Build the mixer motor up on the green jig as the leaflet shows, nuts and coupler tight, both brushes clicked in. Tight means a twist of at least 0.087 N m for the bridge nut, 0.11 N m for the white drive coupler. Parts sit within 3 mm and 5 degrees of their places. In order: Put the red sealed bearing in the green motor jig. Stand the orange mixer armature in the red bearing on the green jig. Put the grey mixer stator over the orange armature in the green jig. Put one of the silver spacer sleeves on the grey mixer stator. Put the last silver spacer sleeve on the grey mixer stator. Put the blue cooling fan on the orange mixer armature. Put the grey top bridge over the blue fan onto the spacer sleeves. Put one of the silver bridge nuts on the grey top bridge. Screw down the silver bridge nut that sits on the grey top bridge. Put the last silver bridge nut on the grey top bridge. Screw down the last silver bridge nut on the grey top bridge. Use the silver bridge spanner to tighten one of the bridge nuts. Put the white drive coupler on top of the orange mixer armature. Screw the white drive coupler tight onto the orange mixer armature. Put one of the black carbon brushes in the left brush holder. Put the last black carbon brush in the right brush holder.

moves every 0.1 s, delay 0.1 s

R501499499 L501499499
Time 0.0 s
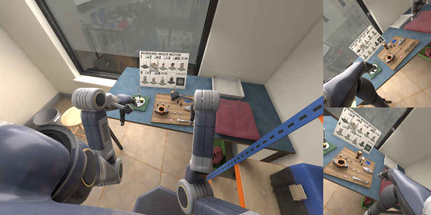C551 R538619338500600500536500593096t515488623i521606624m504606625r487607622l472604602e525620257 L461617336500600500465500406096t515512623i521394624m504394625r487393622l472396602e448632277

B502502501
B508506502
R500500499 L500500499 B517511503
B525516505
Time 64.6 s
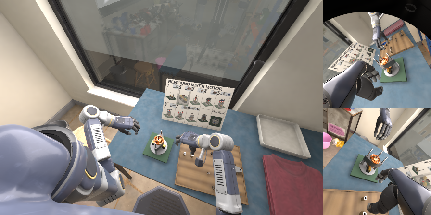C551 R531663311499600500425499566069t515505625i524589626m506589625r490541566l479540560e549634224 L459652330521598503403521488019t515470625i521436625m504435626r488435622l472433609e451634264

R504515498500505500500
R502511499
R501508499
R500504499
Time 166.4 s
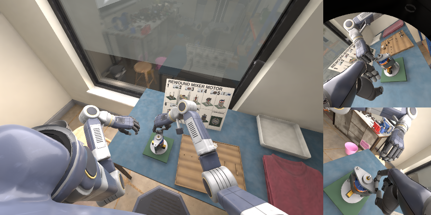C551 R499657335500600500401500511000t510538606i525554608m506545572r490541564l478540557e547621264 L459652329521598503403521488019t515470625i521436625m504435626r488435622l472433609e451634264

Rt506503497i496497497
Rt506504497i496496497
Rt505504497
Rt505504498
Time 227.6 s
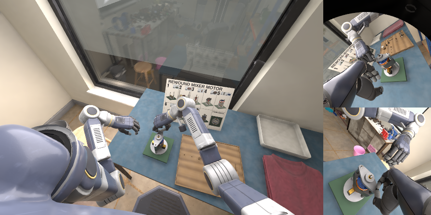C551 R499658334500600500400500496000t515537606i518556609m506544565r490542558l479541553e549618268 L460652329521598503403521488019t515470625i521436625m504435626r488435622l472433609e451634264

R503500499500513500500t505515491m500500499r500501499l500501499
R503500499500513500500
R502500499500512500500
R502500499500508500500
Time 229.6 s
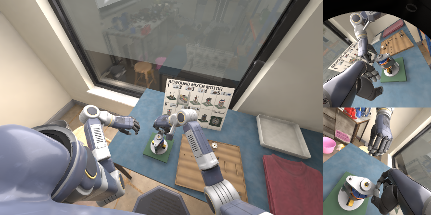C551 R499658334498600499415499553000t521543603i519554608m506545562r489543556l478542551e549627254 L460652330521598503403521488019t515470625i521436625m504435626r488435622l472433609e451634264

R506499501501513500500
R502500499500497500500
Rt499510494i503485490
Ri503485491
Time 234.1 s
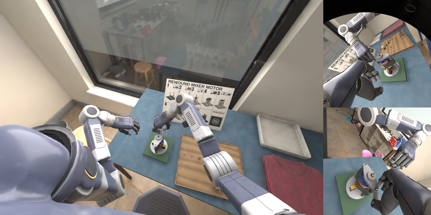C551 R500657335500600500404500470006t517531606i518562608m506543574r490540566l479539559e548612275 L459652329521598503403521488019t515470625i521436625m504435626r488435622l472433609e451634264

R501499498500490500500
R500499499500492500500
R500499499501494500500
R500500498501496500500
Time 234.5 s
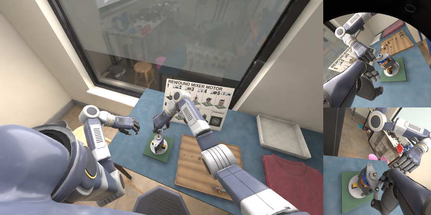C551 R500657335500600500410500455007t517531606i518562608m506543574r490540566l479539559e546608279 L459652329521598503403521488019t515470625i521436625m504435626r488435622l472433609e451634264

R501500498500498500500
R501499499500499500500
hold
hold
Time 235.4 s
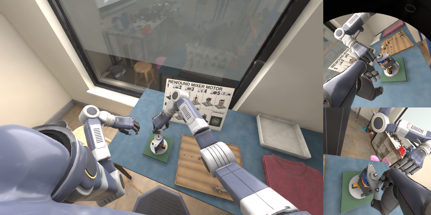C551 R499658334500600499413500452006t517531606i518562608m506543574r490540566l479539559e546607280 L459652329521598503403521488019t515470625i521436625m504435626r488435622l472433609e451634264

hold
R501501498
hold
R501499499
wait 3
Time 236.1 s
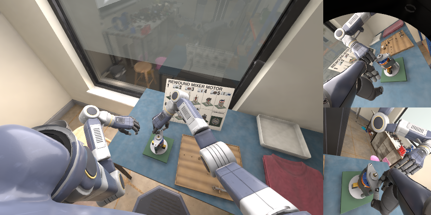C551 R499658334500600499413500452007t517531606i518562608m506543574r490540566l479539560e545607280 L460652329521598503403521488019t515470625i521436625m504435626r488435622l472433609e451634264

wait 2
Rt500502500i500498500
Rt500505500i500495500
hold
Ri500495500
Rt500499500i500495500
Rt500497500i500495500
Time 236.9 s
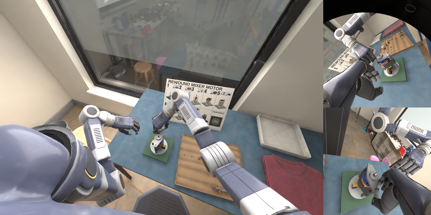C551 R499658334500600499413500452000t517535606i518557608m506543574r490540566l479539560e545607280 L460652329521598503403521488019t515470625i521436625m504435626r488435622l472433609e451634264

Rt501502498i501496498m500500499r500500499
Rt501510495i502491494m500500497r500500497l500500498
Rt502517491i503485489
Rm500500497r500500497l501500497
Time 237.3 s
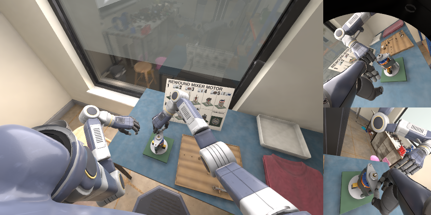C551 R499658335500600499413500452000t517535606i519556608m506544573r490540564l479539559e546607280 L460652329521598503403521488019t515470625i521436625m504435626r488435622l472433609e451634264

Rm500500497r500500497
Ri503484489m500500497r500500497l501501497
Rm500500497r500500497
Rm500500497r500500497l500500498
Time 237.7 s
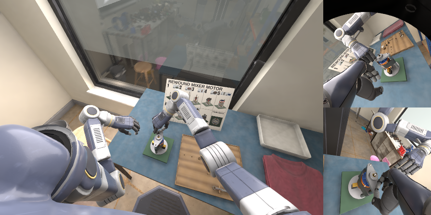C551 R499658335500600499412500452000t517535606i519556608m506544569r490540561l480539555e546607280 L460652329521598503403521488019t515470625i521436625m504435626r488435622l472433609e451634264

Rm500500497r500501497l500500498
hold
R501500499500505500500m500500497r500501498l500501498
R501500499500510500500
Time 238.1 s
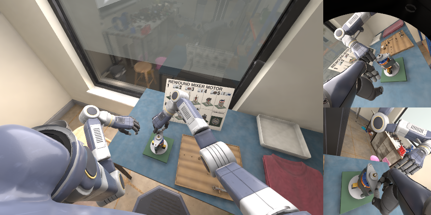C551 R499658334500600499412500453000t517535606i519556608m507544566r490541558l479540553e546607280 L460652329521598503403521488019t515470625i521436625m504435626r488435622l472433609e451634264

R501500499500513500500
R501500499501513500500t503516491m500501498r499501499l500501499
R501500499501513500500
R501500499500513500500
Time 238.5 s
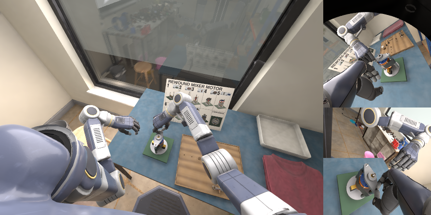C551 R499658335500600500405500470000t516536606i519555608m507544563r490541557l479541552e547612276 L460652329521598503403521488019t515470625i521436625m504435626r488435622l472433609e451634264

R502500499500513500500r500502499l500501499
R502500499500513500500
R502500499500513500500
R502500499500514500500
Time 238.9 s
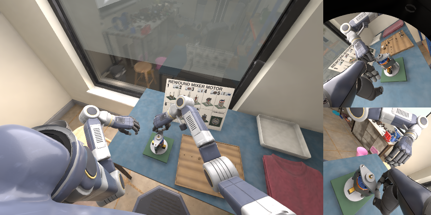C551 R499658334500600499401500490000t515536606i519555608m507545562r490543556l478542551e549616271 L460652329521598503403521488019t515470625i521436625m504435626r488435622l472433609e451634264

R502501499500514500500
R502501499500513500500
R502501499500513500500
R502501499500513500500
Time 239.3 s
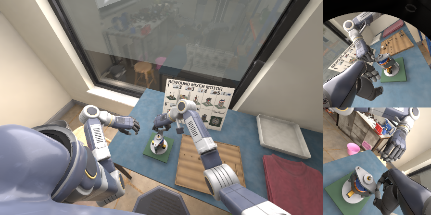C551 R499658334500600499400500510000t513536606i519555608m507545562r490543556l478542551e549620266 L460652330521598503403521488019t515470625i521436625m504435626r488435622l472433609e451634264

R502501499501511500500t508516491i503485490
R502501499501507500500
R502501500500505500500
R502501500500505500500
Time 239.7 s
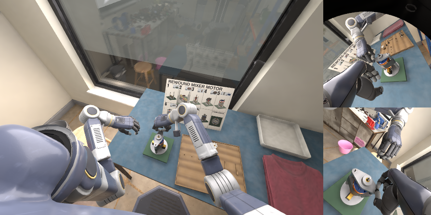C551 R499658335500600500403500523000t513536606i519556609m507545562r490543556l478542551e550623262 L460652330521598503403521488019t515470625i521436625m504435626r488435622l472433609e451634264

R502501500500505500500
R501500499500499500500
hold
hold
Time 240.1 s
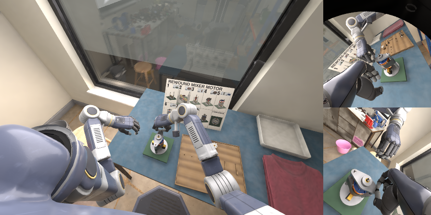C551 R499658335500600500403500525000t514536606i519556609m507545562r490543556l478542551e549623261 L460652330521598503403521488019t515470625i521436625m504435626r488435622l472433609e451634264

R501500499500500500500t508516490
hold
Rt505510494i501490494
Rt500502499i500498499
Rt500499500i501501500
Rt499498500i500503500
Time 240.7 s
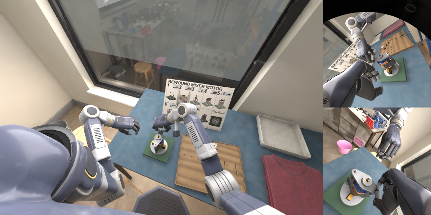C551 R499658334500600499403500524000t514535606i518556609m507545562r490543556l478542551e549623261 L460652330521598503403521488019t515470625i521436625m504435626r488435622l472433609e451634264

Rt500496501i500504500
Rt500493500i499508499m500500502r500499501l500499501
Rt502494501i499510500m500499506r500498505l502498505
Rt503497500m500498507r500497506l502497505
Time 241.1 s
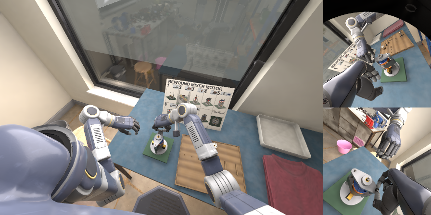C551 R499658334500600499403500525006t514532607i519560608m507545563r490543556l477542551e549623261 L459652329521598503403521488019t515470625i521436625m504435626r488435622l472433609e451634264

Rt503499500i499503500m500499507r500499505l501498506
Ri500499500m500500506r500499505l500499504
Rr500500504l500500503
Rm500500503l500500502
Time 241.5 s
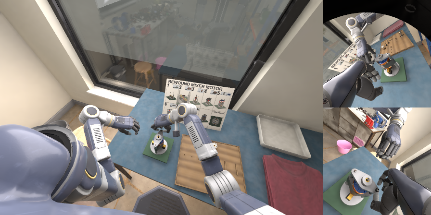C551 R499658334500600499403500525012t517528607i518567608m507543571r490541562l479539557e549623261 L459652329521598503403521488019t515470625i521436625m504435626r488435622l472433609e451634264

R500497499r500500502
R500492499
R501487499
R501485499
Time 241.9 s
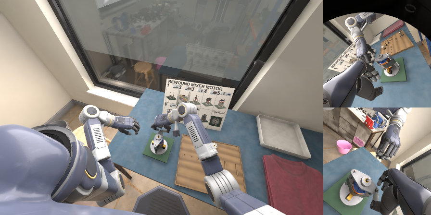C551 R499656334500600499403500525011t517528606i518565608m507543574r490540566l479539559e549623261 L459652329521598503403521488019t515470625i521436625m504435626r488435622l472433609e451634264

R504486497500501500500
R513489491500505500500
R522493485500509500500
R529498478500511500500
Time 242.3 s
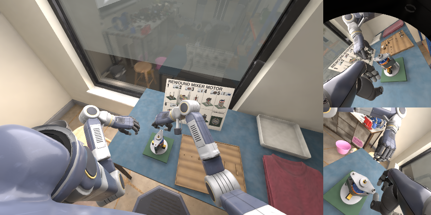C551 R501651333500600500404500528011t517528606i518565608m507543574r490540566l479539559e550624260 L460652329521598503403521488019t515470625i521436625m504435626r488435622l472433609e451634264

R536502473500513500500
R540504470500515500500
R542507469500516500500
R543509469500517500500
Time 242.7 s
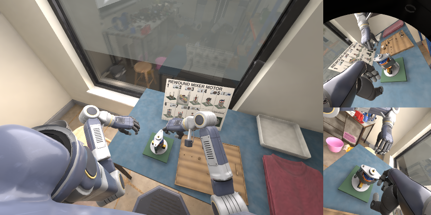C551 R516651322500600500412500547011t517528606i518565608m507543574r490540566l479539559e553631244 L459652329521598503403521488019t515470625i521436625m504435626r488435622l472433609e451634264

R543510469499517500500
R543511469499516500500
R543512469500516499500
R543512469500516499500
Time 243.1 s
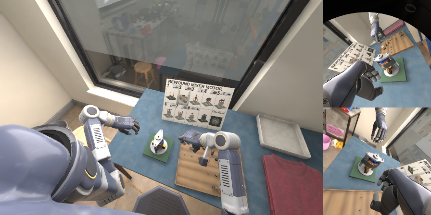C551 R535655308499600500427499568011t517528606i518565608m507543574r490540566l479539559e552634223 L459652330521598503403521488019t515470625i521436625m504435626r488435622l472433609e451634264

R543512469499516500500
R543513470499516500500
R541513472500516499500
R538514473500515499500
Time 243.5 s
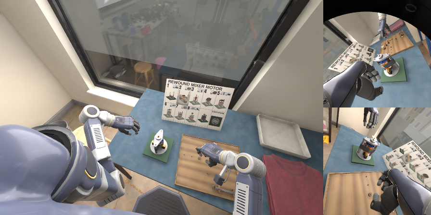C551 R554661295499600500446499584011t517528606i518565608m507543574r490540566l479539559e545632207 L459652330521598503403521488019t515470625i521436625m504435626r488435622l472433609e451634265

R534514476500514499500
R528514480500512500500
R522514485500509500500
R515516490500507499500
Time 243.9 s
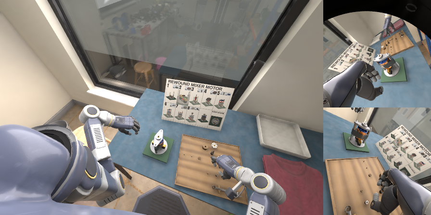C551 R569667284499600500465499594011t517528606i518565608m507543574r490540566l479539559e539629199 L459652330520598503403521488019t515470625i521436625m504435626r488435622l472433609e451634265

R508516494499505500500
R503512497
R501508499
hold
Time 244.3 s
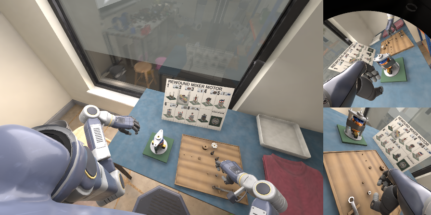C551 R573674282499600500473500596011t517528606i518565608m507543574r490540566l479539559e537628198 L460652330520598503403521488019t515470625i521436625m504435626r488435622l472433609e451634265

hold
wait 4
R499500499
hold
hold
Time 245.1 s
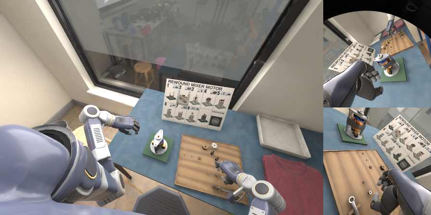C551 R573675282499600500472500596011t517528606i518565608m507543574r490540566l479539559e537628198 L459652330520598503403521488019t515470625i521436625m504435626r488435622l472433609e451634265

hold
Rt501498503i499503504
Rt501490512i497513513
Rt502475517i497528516
Rt499469514i498531511
Rt498473506i500525503
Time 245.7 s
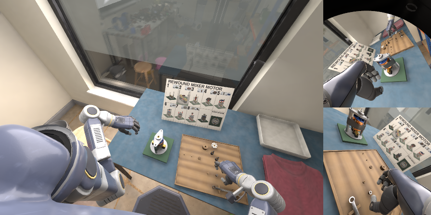C551 R573675282499600500472500596028t518518618i515579621m507543574r490540566l479539559e537628198 L460652330520598503403521488019t515470625i521436625m504435626r488435622l472433609e451634265

Rt498483500i501513499
Rt498492499i501506499
Rt498495499
hold
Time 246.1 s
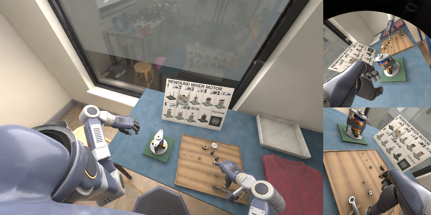C551 R573675282499600500472500596069t516490624i515605624m507543574r490540566l479539559e537628198 L460652330520598503403521488019t515470625i521436625m504435626r488435622l472433609e451634265

R500501500t500512501i500492502
R500505500501500499500t500511501i499489501
R500507500t500512501i499488501
R500508500t500511500i500488500
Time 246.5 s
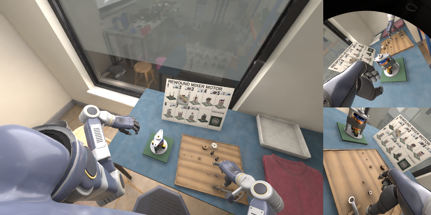C551 R573677282500600500473500596056t515499625i515596625m507543574r490540566l479539559e537628198 L459652330520598503403521488019t515470625i521436625m504435626r488435622l472433609e451634265

R500508500t500512500i500488500
R500508499t500512500i500488500
R500509499t500511500i500488500
R500510499t500510500i500488500
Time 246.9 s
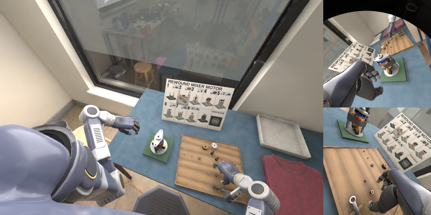C551 R573680282500600500472500596036t515512625i515582625m507543574r490540566l479539559e537628198 L459652330520598503403521488019t515470625i521436625m504435626r488435622l472433609e451634265

R500509499t500509500i500488500
R500508499t500508500i500489500
R500505499t500509500i500495500
R499502499t500504500i500496500
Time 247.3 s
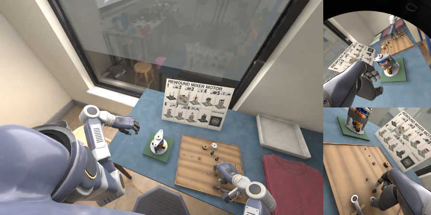C551 R573684282500600500472500596018t515522625i515568626m507543574r490540566l479539559e537628198 L459652330520598503403521488019t515470625i521436625m504435626r488435622l472433609e451634265

Rt500504500
R500500499t500503499i500494499
Rt500502500i500499500
Rt500505500i501495500
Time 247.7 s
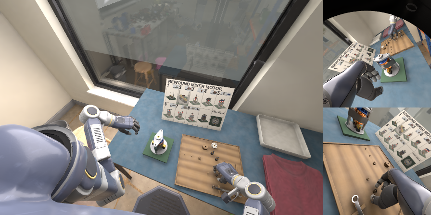C551 R573685282500600500472500596011t515528624i515564625m507543574r490540566l479539559e537628198 L460652330520598503403521488019t515470625i521436625m504435626r488435622l472433609e451634265

hold
Rt500505500i500495500
Rt500505500i500495500
Rt500505500i500495500
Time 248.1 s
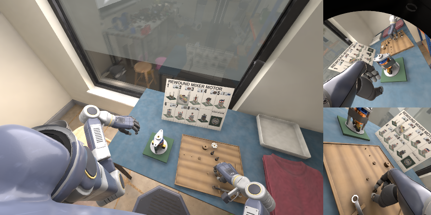C551 R573685282500600500472500596004t515532625i516560625m507543574r490540566l479539559e537628198 L460652330520598503403521488019t515470625i521436625m504435626r488435622l472433609e451634265

Rt500505500i501495500
hold
Rt500504498i501495498r500500499
Rt500508497i501492497m500500497r500500497l500500498
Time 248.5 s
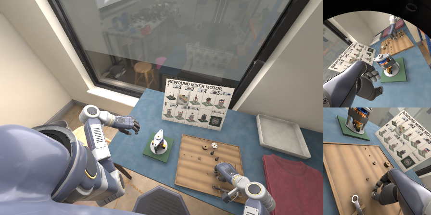C551 R573685282500600500472500596000t515535625i516557626m507543574r490540566l479539559e537628198 L460652330520598503403521488019t515470625i521436625m504435626r488435622l472433609e451634265

Rl501500497
R500498498t501509498i501492498m500500497r500500497
R500494498m500500497r500500497l501501497
R499490498500499500500m500500497
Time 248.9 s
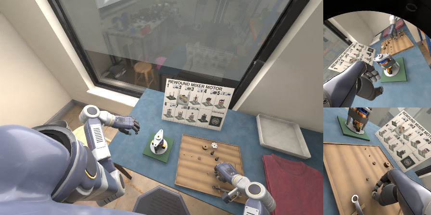C551 R573684282500600500472500596000t515536624i516557626m507543571r490540563l480539557e537628197 L459652330520598503403521488019t515470625i521436625m504435626r488435622l472433609e451634265

R498489499500498500500m500500497r500500497l500500498
R494487501500497500500m500500497r500500497l500500498
R487485504500494500500
R479483507500490500500m500500497r499501498l500501499
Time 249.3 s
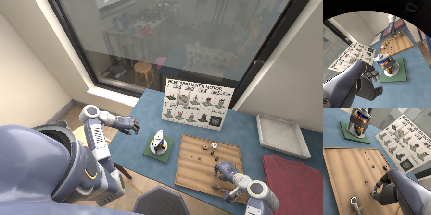C551 R571679283500600500469500595000t515536625i516557626m507543567r490540559l479539554e537628197 L459652330520598503403521488019t515470625i521436625m504435626r488435622l472433609e451634265

R471481510500487500500
R465479513500485500500
R460478515500483500500m500501499r500501499l500501499
R457478516500481501500
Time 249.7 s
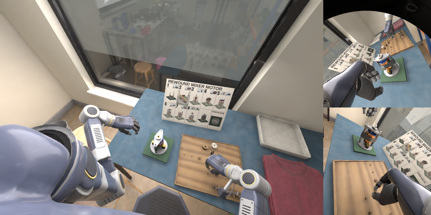C551 R558670288501600500449500586000t515536625i516557626m507543565r490541558l479540553e541629198 L460652330520598503403521488019t515470625i521436625m504435626r488435622l472433609e451634265

R456478515500481501500
R455478514500482500500
R455480514500482500500
R454481515500482501500
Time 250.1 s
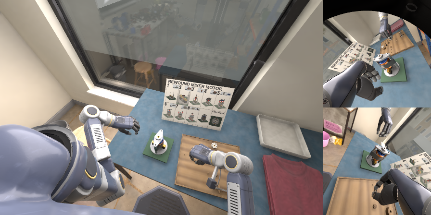C551 R538661295501600500427500568000t515536625i516557626m507544564r490542557l479541552e548632207 L459652330520598503403521488019t515470625i521436625m504435626r488435622l472433609e451634265

R453481516500482501500
R452482517500482501500
R453484517500481501500
R455485516501482500500
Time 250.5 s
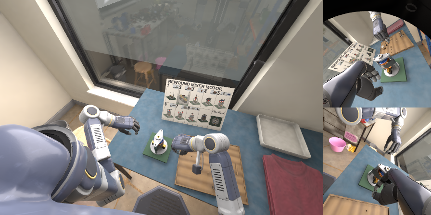C551 R517653304500600500411500545000t515536625i516557626m507544564r490542557l479541552e553634224 L459652330520598503403521488019t515470625i521436625m504435626r488435622l472433609e451634264

R458486514501483500500
R461488512500485501500
R466491511500487501500
R473495509500489501500
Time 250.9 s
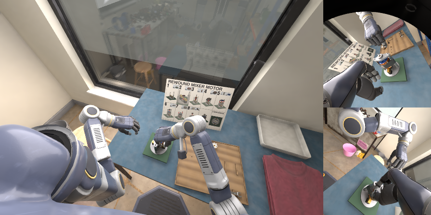C551 R499647310501600500402501521000t515536625i516557626m507544564r490542557l479541552e552631244 L460652330520598503403521488019t515470625i521436625m504435626r488435622l472433609e451634264

R481502506501492501500t502507498r500501500
R488507503501495501500
R496508501
R500506499
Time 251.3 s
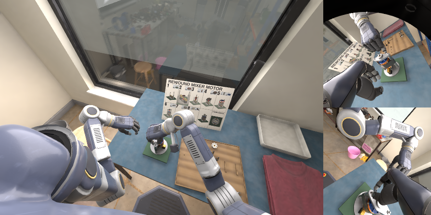C551 R491649313500600500400500510000t516536625i516556626m507544564r490542557l479541552e550628252 L460652329521598503403521488019t515470625i521436625m504435626r488435622l472433609e451634264

hold
hold
hold
R501501499
R502503499
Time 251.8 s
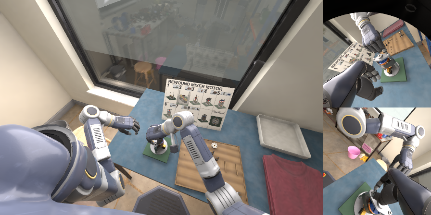C551 R491650313500600500401500510000t516536625i516556626m507544564r490543558l479541552e550628252 L460652330521598503403521488019t515470625i521436625m504435626r488435622l472433609e451634264

R502502499500501500500
R501500499
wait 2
R500500499
hold
R500501499
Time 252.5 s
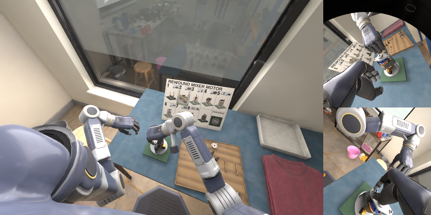C551 R491651314500600500401500511000t516536625i516556626m507544564r490543558l479541552e550628251 L460652330521598503403521488019t515470625i521436625m504435626r488435622l472433609e451634264

R501502499
R501503499
R500503499
R500502498
